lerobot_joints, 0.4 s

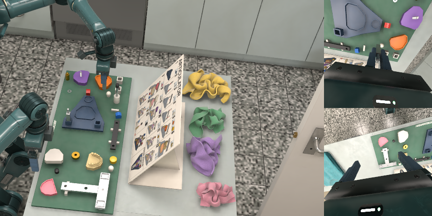R joints 106 68 -75 111 -72 115 -132, 373 -320 264, 0 0 -100, 0 100 0, 110. L joints 100 33 -97 88 -82 89 -125, 507 149 126, 0 0 -100, -1 100 0, 13. Torso joints 381. Base. Camera 672 -1226 1543, 4 66 -75, 99 6 10
{"right_j1.pos": 106.2, "right_j2.pos": 67.5, "right_j3.pos": -75.1, "right_j4.pos": 110.8, "right_j5.pos": -72.3, "right_j6.pos": 115.1, "right_j7.pos": -131.9, "right_grip.pos": 100, "left_j1.pos": 99.7, "left_j2.pos": 33.1, "left_j3.pos": -97.0, "left_j4.pos": 88.3, "left_j5.pos": -82.0, "left_j6.pos": 88.5, "left_j7.pos": -124.9, "left_grip.pos": 12, "t1.pos": 380.6, "forward.pos": 0.0, "left.pos": 0.0, "turn_left.pos": 0.0}

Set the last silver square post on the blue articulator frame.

{"right_j1.pos": 106.1, "right_j2.pos": 67.6, "right_j3.pos": -75.1, "right_j4.pos": 110.8, "right_j5.pos": -72.3, "right_j6.pos": 115.1, "right_j7.pos": -132.0, "right_grip.pos": 100, "left_j1.pos": 98.7, "left_j2.pos": 20.5, "left_j3.pos": -95.6, "left_j4.pos": 82.7, "left_j5.pos": -81.6, "left_j6.pos": 88.5, "left_j7.pos": -117.8, "left_grip.pos": 0, "t1.pos": 380.1, "forward.pos": -0.1, "left.pos": -0.3, "turn_left.pos": 0.0}
